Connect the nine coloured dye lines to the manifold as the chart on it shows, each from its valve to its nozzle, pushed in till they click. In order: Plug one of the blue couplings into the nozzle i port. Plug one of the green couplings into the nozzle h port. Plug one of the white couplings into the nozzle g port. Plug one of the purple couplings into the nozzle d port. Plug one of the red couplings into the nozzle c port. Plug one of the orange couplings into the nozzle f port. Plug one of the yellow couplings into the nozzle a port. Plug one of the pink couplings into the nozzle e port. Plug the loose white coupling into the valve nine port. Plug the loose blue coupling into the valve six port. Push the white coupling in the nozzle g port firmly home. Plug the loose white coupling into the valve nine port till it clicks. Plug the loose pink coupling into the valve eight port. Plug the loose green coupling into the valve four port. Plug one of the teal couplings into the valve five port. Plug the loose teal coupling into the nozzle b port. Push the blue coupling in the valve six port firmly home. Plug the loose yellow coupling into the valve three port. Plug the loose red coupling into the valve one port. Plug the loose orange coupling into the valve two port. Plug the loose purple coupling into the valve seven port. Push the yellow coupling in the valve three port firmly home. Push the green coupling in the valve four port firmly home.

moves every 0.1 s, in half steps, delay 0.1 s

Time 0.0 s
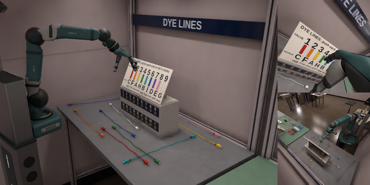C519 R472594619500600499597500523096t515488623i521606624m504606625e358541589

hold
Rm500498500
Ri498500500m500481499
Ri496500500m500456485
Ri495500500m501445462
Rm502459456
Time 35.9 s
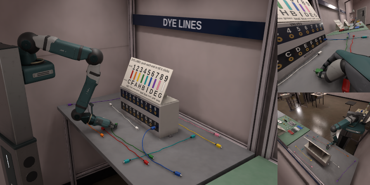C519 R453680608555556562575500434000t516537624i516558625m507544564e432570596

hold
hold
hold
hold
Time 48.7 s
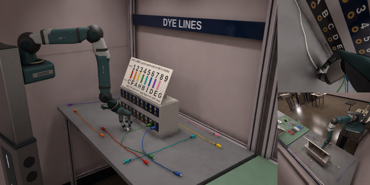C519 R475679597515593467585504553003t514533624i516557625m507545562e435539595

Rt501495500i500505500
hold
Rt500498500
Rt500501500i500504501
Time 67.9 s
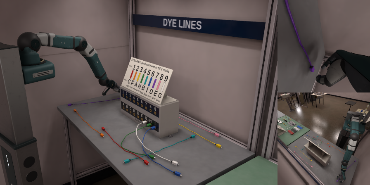C519 R461670731577562514482501598014t515527624i515567626m506544574e399561656

R501540504504502499500
R500532502504500499500t500505500i500494500
R500522500
R500516500i500494500
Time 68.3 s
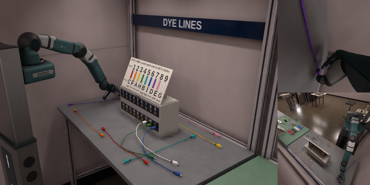C519 R461678732577562515482498598011t515529624i515565626m506544574e398571654

Rt500504500i501494500
R498504500t500504500i501494500
Rt500504500i501494500
Rt501505498i501493497
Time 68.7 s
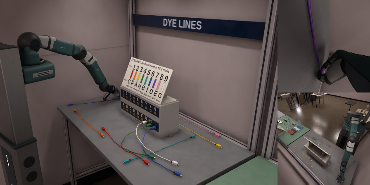C519 R461680732577561515482498598004t515532625i516559626m506544574e398574654

R500500500t502516494i503483492m500500498
Rt503526489i505474487m500500497
Rt504528488i505473487m500500497
Rt503521492i504480491m500500497
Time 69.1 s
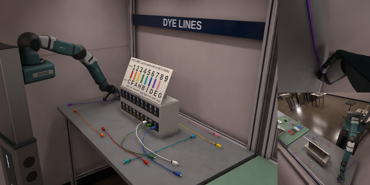C519 R461680732577561515482498598002t515534624i516557625m506544572e398574654

R500496500t502513496i502487495m500500497
R500476500t501511497i502488496m500500497
R497454493m500500497
R488440474498500500500t502513496i503486495m500500497
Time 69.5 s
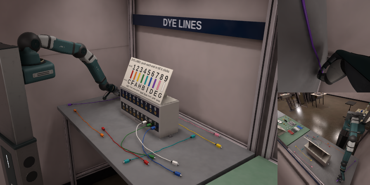C519 R461676732577561516482498598002t515533624i516557625m506544568e398571654

R478434454497498497500m500500497
R468436435491496494500t502517494i503484493m500500497
R462444419486492489500t502519493i502481492m500500497
R458448408479488483500t503522491i503478490m500501498
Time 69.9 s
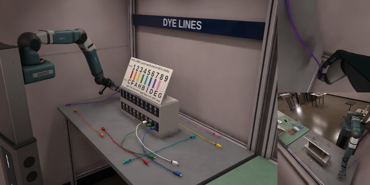C519 R455662721579559515480503598002t515534624i517557625m506544565e400550656

R456450401474484479500t503525490i504476489
R454450399473482477500t504527488i506474486
R456452399473482477500
R459456396471482477500
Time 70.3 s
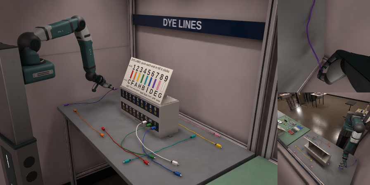C519 R444651700586549516470524592002t515534624i516557625m506545563e400530654

R464460391471482477500i505473487
R474466385471484477500
R485476381471488477500
R502492379470492479500
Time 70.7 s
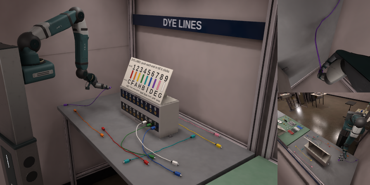C519 R436642677591537518465549580001t515535623i517558625m506545563e400518649

R516506379470496481500
R531520384471500483500
R544534391471502485500
R557546398468502486500
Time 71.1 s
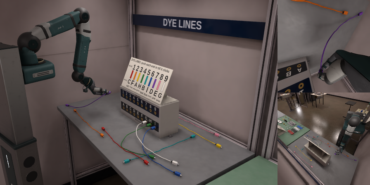C519 R440644652595528513471569566001t515535623i517558625m506545563e409519641

R566554405468502488500
R569558409471504491500
R570558414473506494500
R575558419479508495500
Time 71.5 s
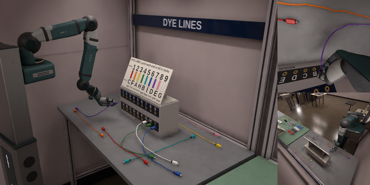C519 R453655633597522506478584549001t515535623i517558625m506545563e422529628

R577556428486510499500
R569548451492510500500
R560536473496508501500
R542524485498506501500
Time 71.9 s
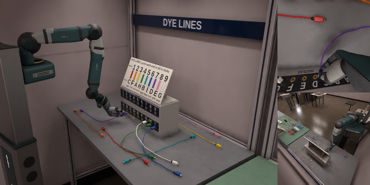C519 R469666620598520498482589542001t515535623i517558625m506545563e430539616

R526514494500504500500
R513506499t503522491i504474487m500500499
Rt503514495i503481492
R500500500t502509497i501486495
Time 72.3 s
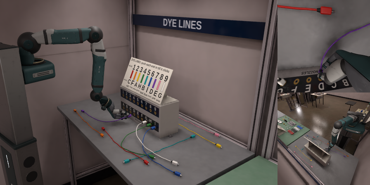C519 R474669619598520496483589542001t515535623i517558625m506545563e431542613

hold
hold
Ri502487495
R502500500498498501500
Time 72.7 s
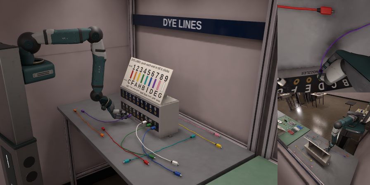C519 R474669619598520496483589542003t516534623i516557625m506545562e431543613

R507498504493494503500
R513496507491492502500
R513498507
R511500507
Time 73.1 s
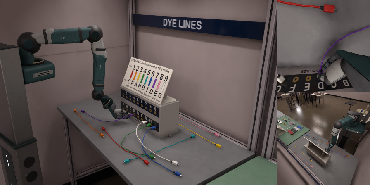C519 R476669620598521499481591537003t516534624i516557625m506545562e431541613

R511500507
R511498507
R511496507t500512496
R513496507t501515496i503484494
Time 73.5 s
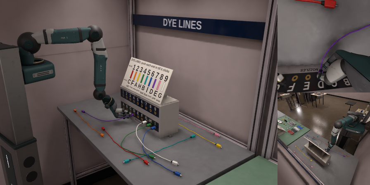C519 R477669621598522499480591537003t516534624i516557625m506545562e431541614

Rt501518494i503481492
Rt501521492i504479490
Rt502524491i505476489
Rt502526489i505474487
Rt502530487i506471485
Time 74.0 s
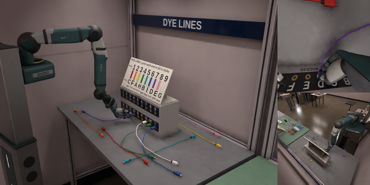C519 R478669621597522499480591537002t517534624i516557625m506545562e431541614

Rt503532485i507469483
R508498502
R511498505
R517496506500498498500
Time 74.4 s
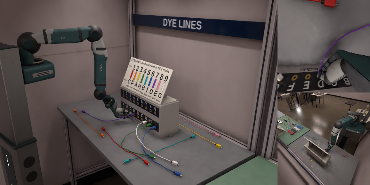C519 R478669621597522499480591537002t516534624i516557625m506545562e431541614

R520494509
R522494509
R522496509
R524496510
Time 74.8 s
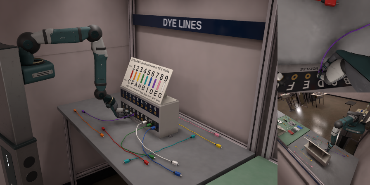C519 R478668622597523499479591537001t517535624i516557625m506545562e431541614

hold
hold
hold
R512494503t501523491i504476489
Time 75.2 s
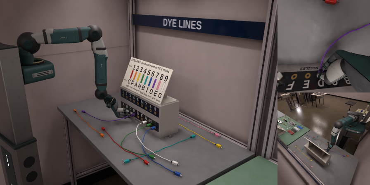C519 R479669622597523499479591537001t517535623i516557625m506545562e431541614

R508496502t500507498i501493498
R504498499500500498500t500498500i499501500
R500498498t500496500i499503500
R500498498t500496500i499503499
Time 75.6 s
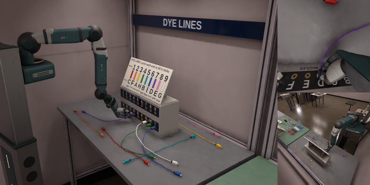C519 R479668622598522499480591537003t517534624i516559626m506545562e431541614

R497500497
R475498492
R455492481500502500500
R456476459504510499500t499499500i500501500m500500502
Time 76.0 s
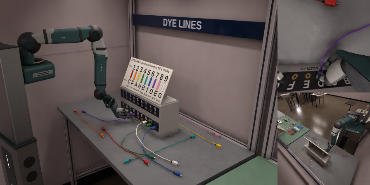C519 R477668621598522499480591537008t517531624i515562625m506545562e431541614

R470460437508520500500t499496501i500504501m500499507
R495452417518534500500i500504501m500499505
R519450402527548498500t499497500i500503500m500499507
R530452398531554497500t499499500m500501504
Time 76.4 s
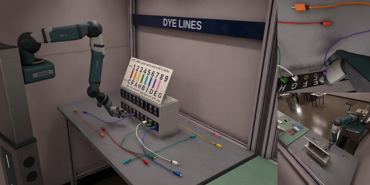C519 R471660608596522486487588546012t516528624i515566625m507544567e432534607

R532454399536556496500m500501504
R534458399536556494500m500500502
R535466395537556492500m500500502
R534476391537556490500
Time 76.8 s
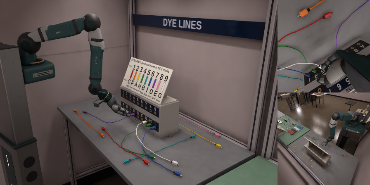C519 R477651585584528454513572568014t516527624i515568625m507544572e432524592

R534484389538556488500m500500502
R537494387538556486500
R537504387539554484500
R535516387539552483500
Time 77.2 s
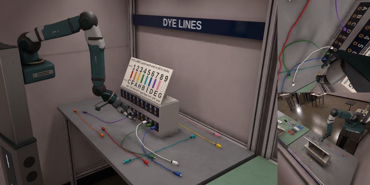C519 R484647560562539432549548573014t516527624i515568625m507544574e430522577

R535526385538552480500
R535532385538548480500
R533538388536544480500
R532546392526536484500
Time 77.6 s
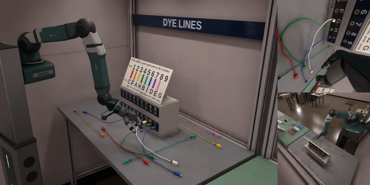C519 R491653535540553426580519557014t516527624i515568625m507544574e430530562

R529554402517528488500
R522560433508516492500
R512560466502506499500
R505538489500502500500
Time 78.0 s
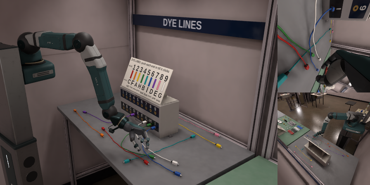C519 R497665514529561426592503539014t516527624i515568625m507544574e428546552

hold
hold
hold
R501502502
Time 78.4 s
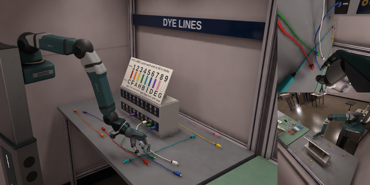C519 R498670513529561426592503538014t516527624i515568625m507544574e428551552

hold
hold
hold
R503518503500498502500
R507536506501498506500
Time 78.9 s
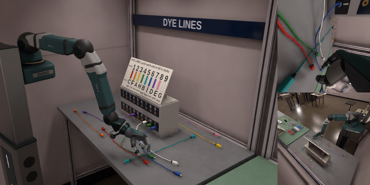C519 R498670513529561426592503538014t516527624i515568625m507544574e428552552

R507538506
R505530503501498502500t500504500i500496500
R501522502
R501516502t500504500i500496500
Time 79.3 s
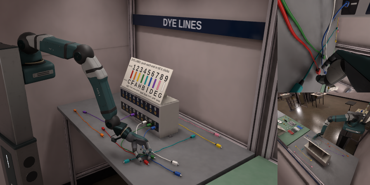C519 R499677514528562427592506540013t516527624i515567625m507544574e428559553

Rt499504500i500496500
R500502502i500496500
Rt499504500i500496500
Rt500504500i500496500
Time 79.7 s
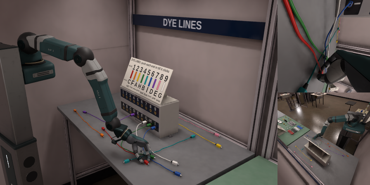C519 R499680514528562427592506540006t515532624i515562625m507544574e427561553

Rt500501500i500499500
Rt502510496i502489496m500499499
Rt503521492i504479491m500500497
Rt503528488i505473487
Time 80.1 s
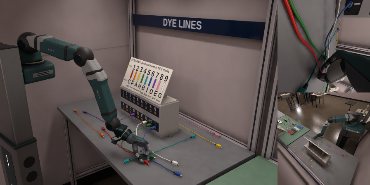C519 R499680514528562427592506540003t515534624i516560625m507544574e427561553

Rm500500497
R500482500i504473487m500500497
R498454501t504526488m500500497
R493424511i504473487m500500497
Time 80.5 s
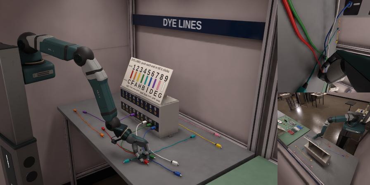C519 R499678514528562427592506540000t515536624i517559625m507544570e428559553

R485404519500498502500
R477392527500496502500m500500497
R471390536498494501500
R468390540497492503500
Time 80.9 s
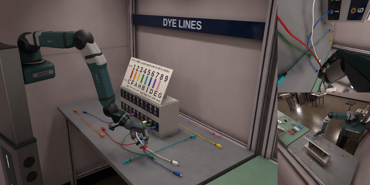C519 R496658518529562427591506542000t515536623i516559625m507544567e428538554

R468390540497492503500m500500497
R466390539497492503500
R466392539497492505500
R468392542494490507500
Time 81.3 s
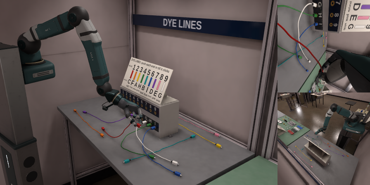C519 R489634528532561428588509547000t515537623i516559625m507544564e422512560

R468392542494488509500
R465392545494488509500
R463396551493486511500
R464400557495484513500
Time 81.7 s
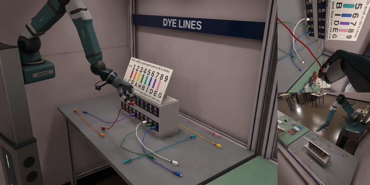C519 R482610538535560428583516554000t515537623i516559625m507544563e409490569

R462404565494480515500
R458412572492478517500
R456420580494476517500
R457430588494472517500
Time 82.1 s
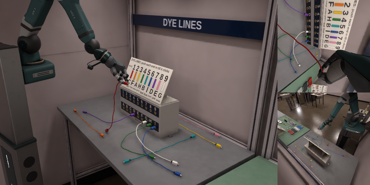C519 R474590552540560431572527564000t515537623i516559625m507544563e388473579

R457438597494470517500
R456450601494468517500
R456458607492464517500
R455468611492460517500
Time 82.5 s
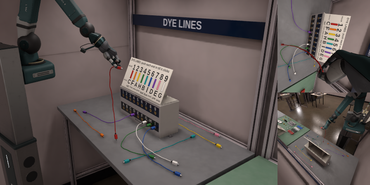C519 R464576572547562437552538577000t515537623i516559625m507544563e367465586

R454478615492460515500
R456486617492458515500t505525489m500501500
R457490619490456514500
R455494619491454512500
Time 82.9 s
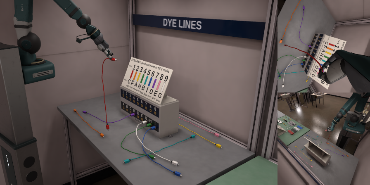C519 R454571596558564449523548585000t515537623i516559625m507544563e355464588

R455496621491454510500
R455496621492454508500
R455496623490454506500
R453496622491452504500
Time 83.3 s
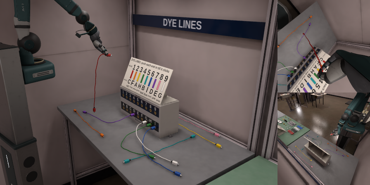C519 R446570621568565465490555583001t517536623i516559625m507545563e352464588

R453496622493454503500
R451496622494456501500
R451496622494456499500
R451498620497456497500
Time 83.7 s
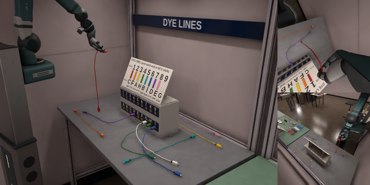C519 R437569646575564485463560571001t517536623i516559625m507545563e355464591

R451498620497458495500
R451496620499460494500
R449496620501462494500
R449498620502464492500
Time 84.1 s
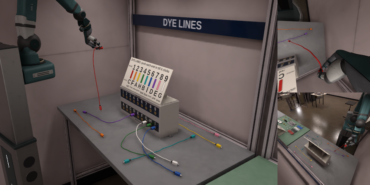C519 R428568671579561507446564555001t517536623i516559625m507545563e359465598

R451498620502464490500
R452498618504466491500t501525489
R452502614506468491500
R469530577507476489500
